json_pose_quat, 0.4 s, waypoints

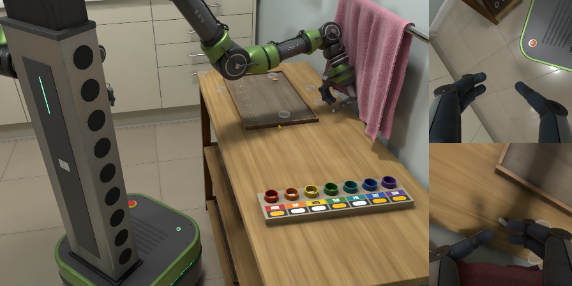R 519 -579 791, -1 0 -100, 21 98 0, 20, tips 0 -19 130, 12 18 131, -12 18 131. L 189 236 687, 34 5 -94, -93 -14 -34, 49, tips 0 34 146, 12 -33 147, -12 -33 147. Base. Camera -733 -982 1482, 67 49 -55, 58 -81 -3
{"right": {"position": [0.519, -0.579, 0.791], "rotation": [0.005, -0.107, -0.994, 0.001], "gripper": 0.020, "thumb": [0.000, -0.019, 0.130], "index": [0.012, 0.018, 0.131], "middle": [-0.012, 0.018, 0.131]}, "left": {"position": [0.189, 0.236, 0.687], "rotation": [0.132, -0.745, 0.644, -0.113], "gripper": 0.049, "thumb": [0.000, 0.034, 0.146], "index": [0.012, -0.033, 0.147], "middle": [-0.012, -0.033, 0.147]}, "base": [0.000, 0.000, 0.000]}

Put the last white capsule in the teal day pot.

{"right": {"position": [0.524, -0.576, 0.789], "rotation": [0.004, -0.101, -0.995, -0.001], "thumb": [0.000, -0.020, 0.130]}, "left": {"position": [0.188, 0.236, 0.687], "rotation": [0.131, -0.745, 0.645, -0.113]}}
